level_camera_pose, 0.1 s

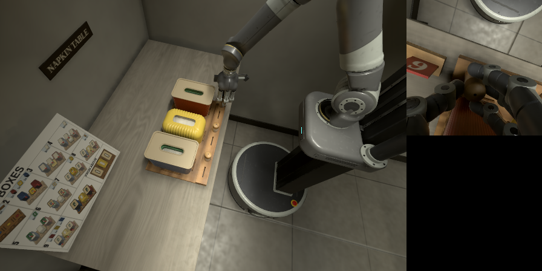R 155 747 637, 0 100 -4, 5 -4 -100, 27, tips 0 -26 175, 30 -1 176, 0 24 179, -30 4 176. Base. Camera 836, 6 88 48, 100 -7 0
R539687409500600496505496400027t500500500i500500500m500500500r500500500 B500500500

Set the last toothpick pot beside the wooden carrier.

R539688409500600496505496400012t500505498i500501500m500491497
